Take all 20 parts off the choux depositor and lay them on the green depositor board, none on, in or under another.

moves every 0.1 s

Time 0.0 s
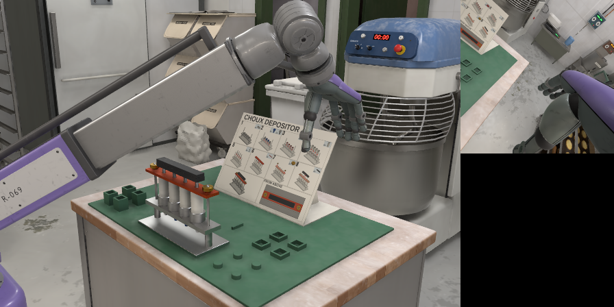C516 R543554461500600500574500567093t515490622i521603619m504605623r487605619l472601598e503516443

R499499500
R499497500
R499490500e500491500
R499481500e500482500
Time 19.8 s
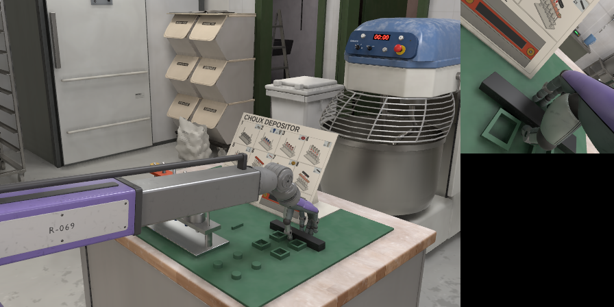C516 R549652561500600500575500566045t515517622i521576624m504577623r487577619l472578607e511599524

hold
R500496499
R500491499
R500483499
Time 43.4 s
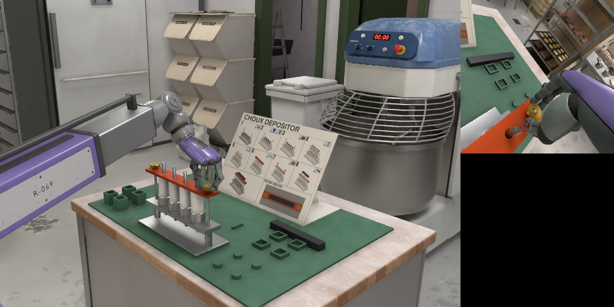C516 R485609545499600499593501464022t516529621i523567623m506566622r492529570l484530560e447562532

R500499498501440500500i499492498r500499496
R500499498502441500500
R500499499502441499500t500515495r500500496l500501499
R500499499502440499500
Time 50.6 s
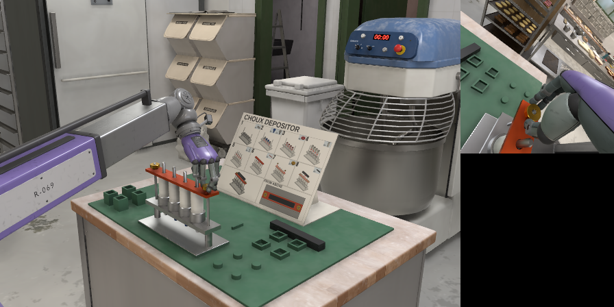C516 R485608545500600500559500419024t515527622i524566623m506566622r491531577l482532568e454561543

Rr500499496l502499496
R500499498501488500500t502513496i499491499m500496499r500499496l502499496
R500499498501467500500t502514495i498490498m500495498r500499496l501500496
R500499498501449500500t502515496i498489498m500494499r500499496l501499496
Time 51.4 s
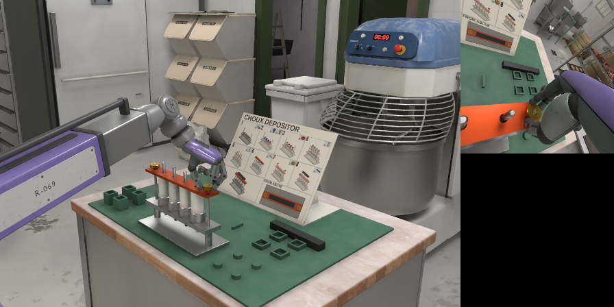C516 R485609545499600499599501514023t516528622i524565623m506566622r492529568l483530559e446562519

R499499498502440500500t499505498i499494499m501500500r500500496l500501499
R500499498502441500500t500504499i499495499r500501498l500501502
R500499498502441500500t500503499m500499500r500501500l500500504
R500499498502440500500t500506499i499494499m500498500
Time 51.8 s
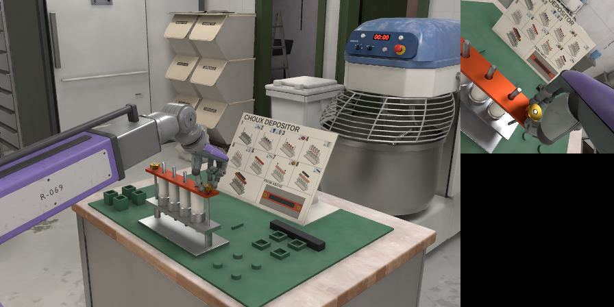C516 R485609545500600499558501581024t516527622i524566623m506567622r492529567l483531559e454562502

R500499498502441500500m500497499
R500499498501440501500m500497499r500500498l501500500
R501499498501440501500
R501498498501451501500t500503500i500497500m500499500r500500499
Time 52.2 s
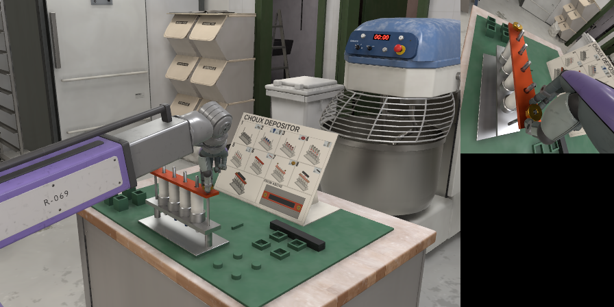C516 R485609545501600499483501599023t516527622i524565623m506567622r492529567l483531559e473562500

R501498498501470501500t501500500i500501500m500500501r500500501l500500501
R500498498501486501500t500499500m500501500
R500498498500493501500i500501500m500501500
R500499499500495501500t499499500i500501500m500501500
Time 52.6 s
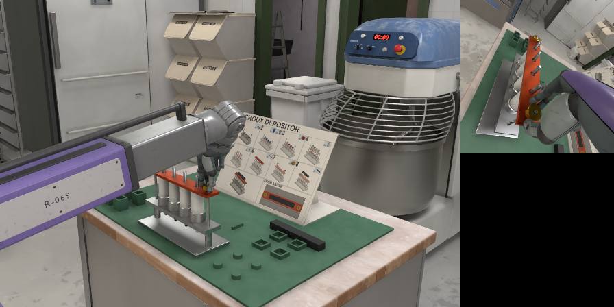C516 R485608544500600500464500593026t516526622i524567623m506568623r492529569l483531560e480562503

R500499499500496501500t499498500i500501500m500502500r500500499
R500499498500509500500t500495500i500505500m500505500r499500500
R500499498500532500500t500496500i499507500r500500503l500501504
R499499498500551500500r500500505l500501505
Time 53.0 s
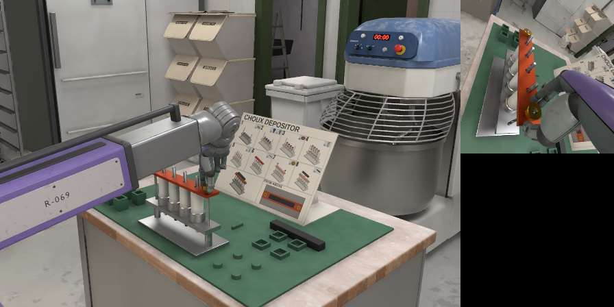C516 R486609544499600500486500599035t516522622i524573624m506573623r492529571l483531562e477562501

R499498499500559500500i500502499r500500505
R499498499500560499500r500501503l500500503
R499498499500561499500r500501503l500500502
R499499500500560499500r499502504l500501506
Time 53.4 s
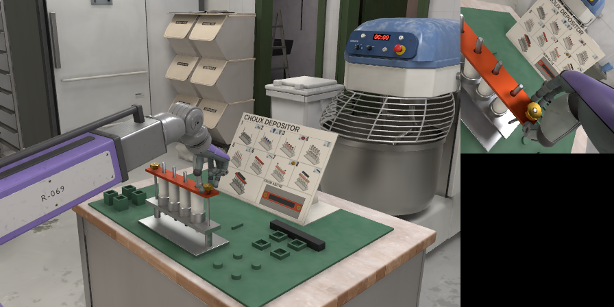C516 R485608544498600499563502578037t516522622i524573623m506573623r492530576l482531566e458562500

R499499500500560499500
R500499500500561498500l500501502
R500498500500561498500l500500501
R500498500499561498500l500500501
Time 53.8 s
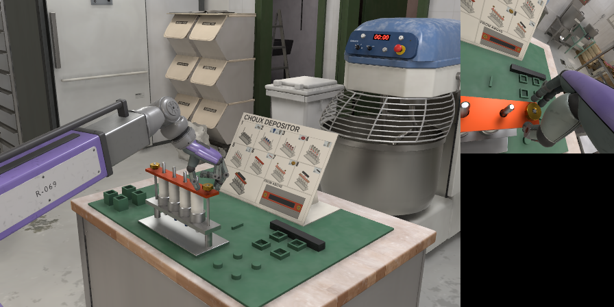C516 R485608544499600501600501508037t516522622i524573623m506573623r491531579l482532570e446562514

R500499499499560499500
R501499499499561500500t499504500i500498500m500496500
R501499499499561500500t499506500i500497500m500495500
R500498500498550500500i500497500m500495500
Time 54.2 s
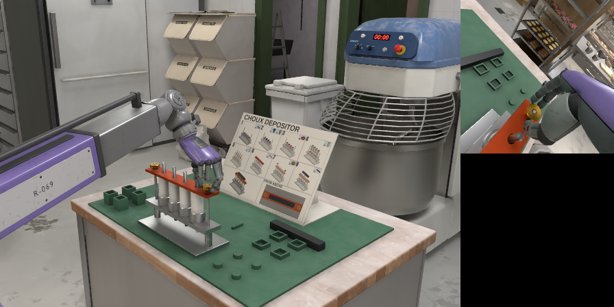C516 R485608544500600501574501433030t515526622i524571623m506569623r491532579l482532570e449561535

R500498500498531500500t500504500i500496500m500496500
R500499499499515500500t501500500
R500499498500509500500i500496501
R500499498500494500500t501506498i499500500m500498499r500500498
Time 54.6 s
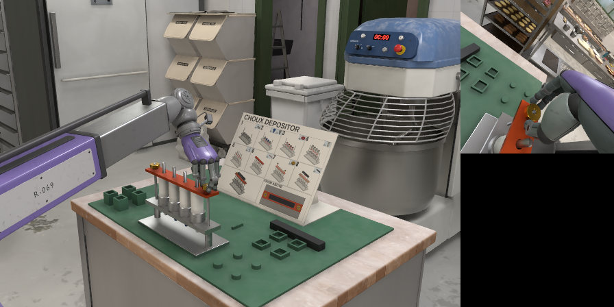C516 R485608545500600501558500418026t515526622i524567623m506567623r491532579l482532570e454561542

R500499499500469500500t501510497i499499499m500496498r500499496l501500497
R500499498500449500500t501509498m500497499l501499496
R500499498500441500500t500509498i500497499m500495499r500499496
R500498498500440500500t499511498i500496500m500494499r500499496l501499496
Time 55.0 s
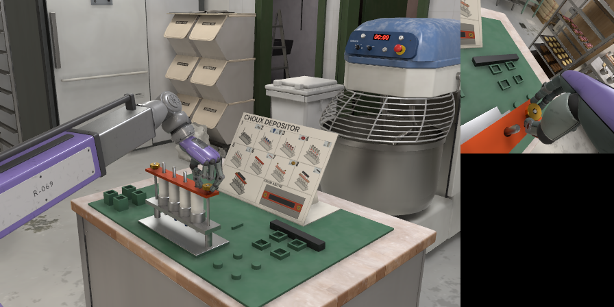C516 R485609545499600499596501471023t516528622i523568623m506566623r491531575l483531566e447561530

R500498498501439499500t499514496i500495499m500493498r500499496l502500496
R500499498502439499500t499515495i499494498m500492497r500499496l502500496
R500499498502440499500t498513496i499496499m500493498r500499496l501500496
R500499498501440500500t498510497m500494498r500499496l500500496
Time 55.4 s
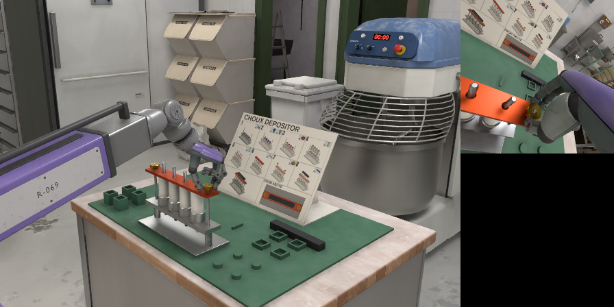C516 R485609544499600499591501541022t516529622i524567622m506566623r491529571l484531561e448562509

R501499498501440500500t498512496i499495499m500492497r500499496
R501499499502439500500t499511497m500492497r500499496l500500498
R501499499502439501500t499510497i500495499r500500496
R500499499502440501500r500500496l500500499
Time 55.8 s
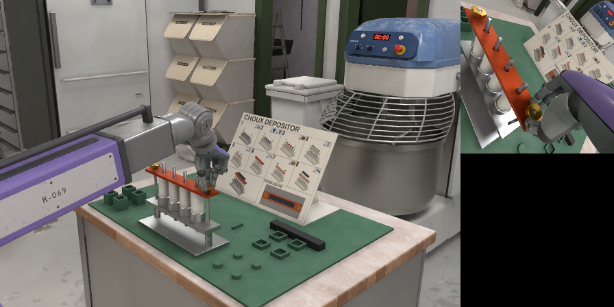C516 R485608544500600499523501597023t515529622i524567623m506566623r492528566l483531557e463562499

R500499499501440501500t499512496
R500498499501450501500t499506499i499498500m500496499r500500499
R500498499501469501500t501500500i500501500m500500501r500500501
R500498499501486501500m500501500
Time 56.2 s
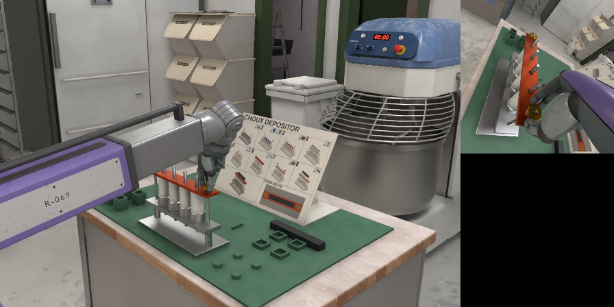C516 R485608545501600500467500594025t516528622i524568623m506567624r492528566l483531557e479561502

R500499498500494501500t500500499i500501500
R500499499500495501500t499500499i500501500m500501499
R500499499500495501500t499499500i500502500m500501500
R500499499500509500500t499495500i500505500m500505500r500500501l500500501
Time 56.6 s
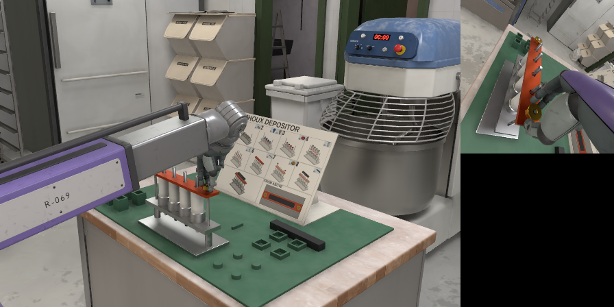C516 R485608545500600500461500592028t515526622i524570623m506569623r492528567l483531557e482561503

R500499499500533500500t500494500i500505500m500505500r500500503l500500506
R499499498500552500500t500496500l500500505
R498498498500560500500i500501500r500502506l499501509
R499498499500562499500i500499500r500502505l500501505
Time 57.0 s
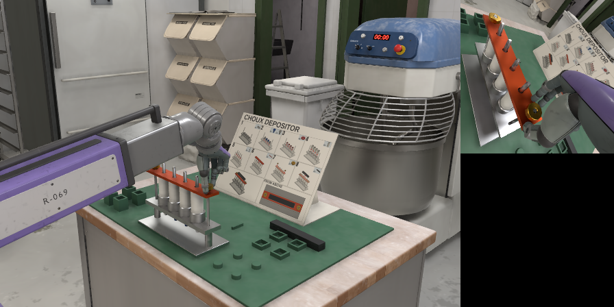C516 R485608544498600499528501596037t515522622i524574623m506573623r492529573l482531564e468562499

R499498499500562499500r500502505
R499498499500562498500l500501502
R499498500500562498500r500501503l500501502
R500499500500562498500l500501505
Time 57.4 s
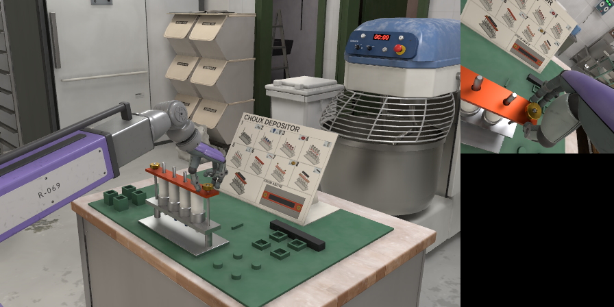C516 R485608544498600500590502544036t515522622i524573623m506573623r492531577l482532567e450562506

R501499500500562498500
R501499500499562499500l500500502
R500498500499562499500l500500501
R500498499499563499500t500504500i500499500m500496500
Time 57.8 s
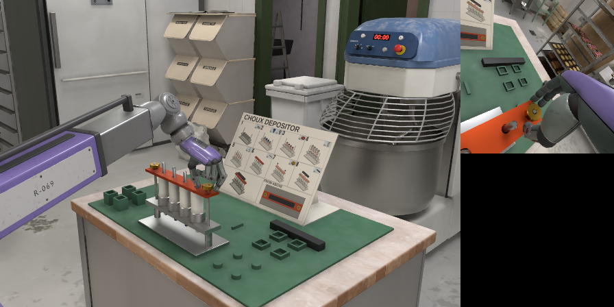C516 R485608545499600501593501462036t515522622i524573623m506573623r492531578l482532570e446561526

R500498499499562500500t500505500i500497500m500494500
R500499499498550500500t500505500
R500499499498527500500t500504500i500497500m500496500
Rt500499500i500497500
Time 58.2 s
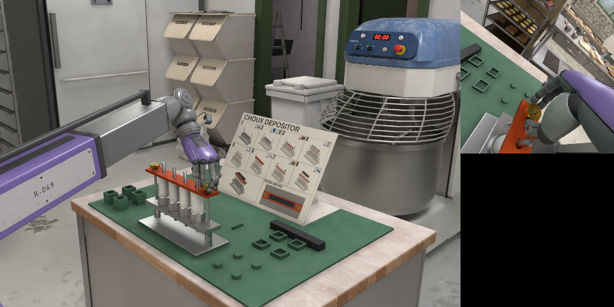C516 R485608545500600500559500419027t515526622i524569623m506567623r492531578l482532570e454561542

hold
Rt500502499i500502500m500498499
R500499499500496500500t501508498i499500500m500496498r500499498l500500499
R500499499500478500500t501509498i499499500m500496498r500499496l501499496
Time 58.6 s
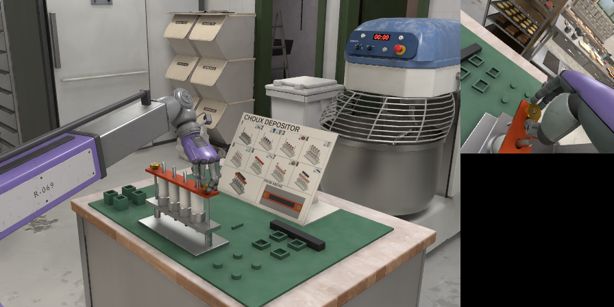C516 R485608545500600500562500422025t515527622i523569623m506566623r492531578l482532569e454561542

R500499498500457500500m500496499
R500498498501444500500i500498500m500495499r500499496l501499496
R500498498501441500500t500508498i500497499r500499496l501499496
R500498498501440500500t499510497i500496499m500494498r500499496
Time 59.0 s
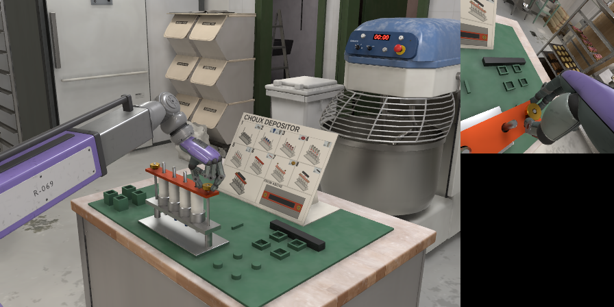C516 R485608544499600499599501484024t516528622i523568623m506566623r492530573l483531564e446561526

R500499499501440499500t499512497m500493498r500499496l501500496
R500499499502441499500t499513496i499495499m500492497r500499496l501500496
R500499498502441500500t499514496i499494499m500491497r500499496
R500499498502441500500r500499496l500500497
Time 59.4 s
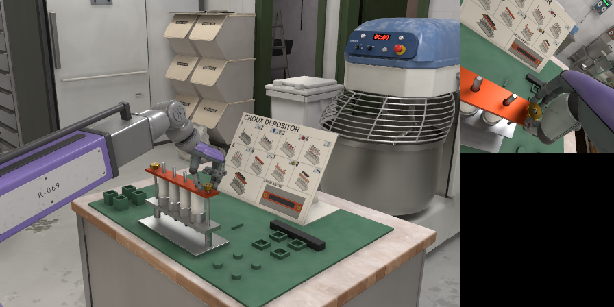C516 R485608544500600499580501560023t516529621i523568623m506566623r492528568l484531559e449562507

R500499499502440500500r500499496
R500499499501441501500r500500496
R500499499501441501500
R500499499501440501500
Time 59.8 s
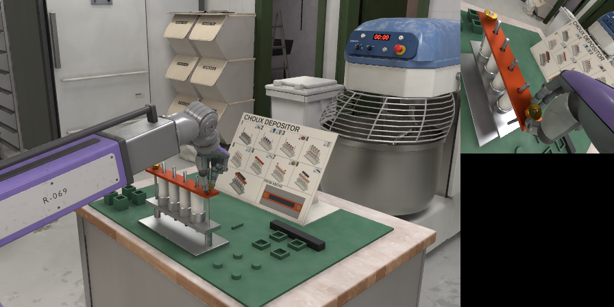C516 R485608544501600499522501598023t515529622i523568623m506566623r492528565l483531557e465562499

R500499499502443501500t500510497i500495499m500493497
R500498499501460502500t500504499i500499500m500498499r500500499
R500498499501480502500t501500500i500501500m500501500r500500501
R499499498500491501500t499500500
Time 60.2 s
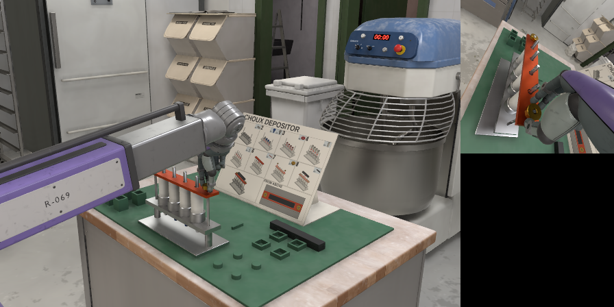C516 R485608545500600500466500594025t516527622i523569623m506567623r492528566l483531557e480561502

R499499498500495501500t499500500i500501500m500501500
R500499499500496500500t499499500i500501500m500501500r500500499
R500499499500500500500t500497500i500504500m500503500r500500499
R500499499500520500500t500496499m500505500
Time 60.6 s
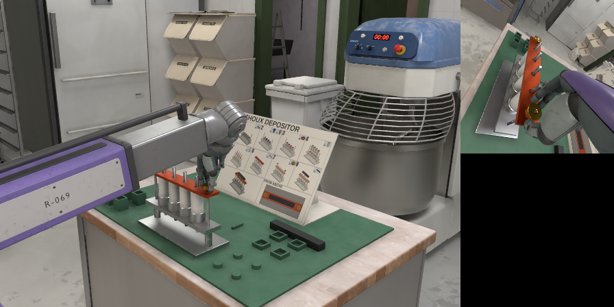C516 R485608545500600500464500593030t515526622i523571623m506570623r492528566l483531557e481561503

R499499499500542501500i500502500r500500502l500500502
R499499498500556500500t500498500r500500504l500499505
R499498498500560500500r499502508l499501506
R499498499500561499500t500499501r499502507l500500505
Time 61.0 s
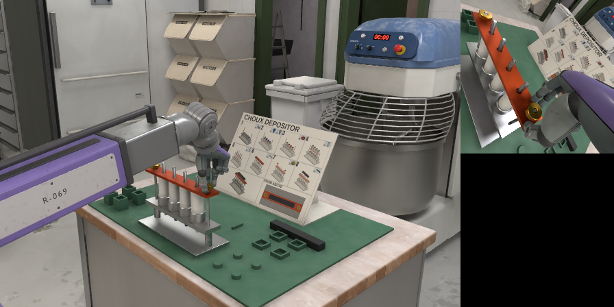C516 R485608544499600499527501596035t515523622i523572623m506573623r492529571l483530561e465562499

R499498500500560499500i500501500l499502508
R499499500500561498500r500502504
R500499499500561498500r500501503l500502505
R500498499500561498500
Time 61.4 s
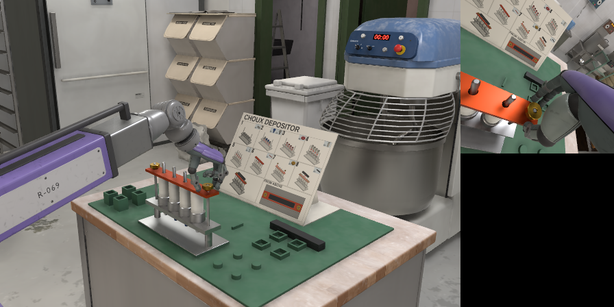C516 R485608544498600500593501537036t515522622i523573623m506573623r492531578l482532569e449562507

R501498500499560499500
R501499500499560499500l500500501
R500499500499560499500t500503500m500497500
R500499499499561499500t500506500i500497501m500494500l500500501
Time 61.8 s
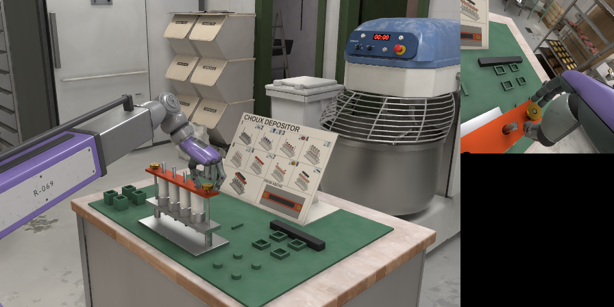C516 R485608544499600501591501458034t515524622i523573623m506571623r492531578l482532570e446561527

R500498499499557500500
R500498499499542500500t500505500i500496500m500494500
R501498499498523500500t500500499i500494500m500494500
R501499498499511500500i500491499m500499499
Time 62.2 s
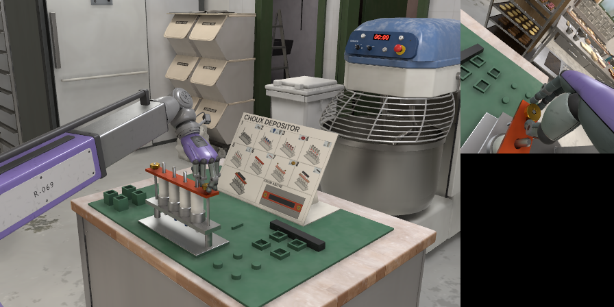C516 R485608544500600500560500420026t514526622i524567623m506566624r492531578l482532570e453561542

R500499499499504501500i500492499m500500499
R500499499500481501500t501502500i500498500m500497499
R500499499500457500500t502509498i499496499m500493498r500500498l501500499
R499499498501442500500t502515496i499492498m500491497r500499496l501499496
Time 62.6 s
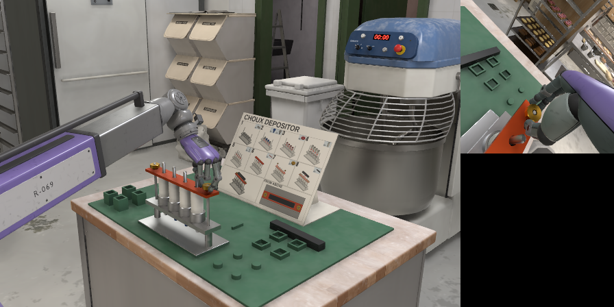C516 R486608544499600500583501444023t515526622i524565623m506564623r492531577l482532569e450561537

R499499499501439499500t501518495i499490498m500491497
R499499499501438499500r500499496l502499496
R499499499501438499500t500516495i498490498r500499496l502500496
R499499498501438500500m499490497r500499496l501500496
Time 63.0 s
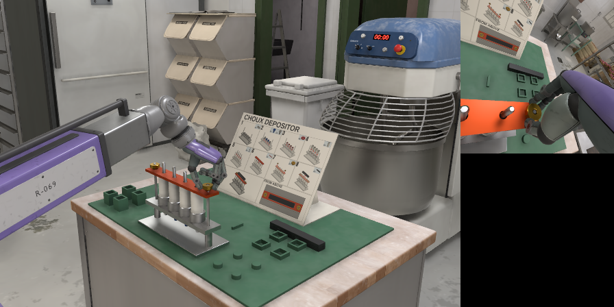C516 R485608545499600499597501524022t515528622i524565623m506565623r492530573l484531563e446562516

R499499498501438500500t500515495r500499496l501499496
R500499498502438500500m500490496r500499496l500499496
R500499498502438500500r500499496
R500499498502438500500r500499496l500500498
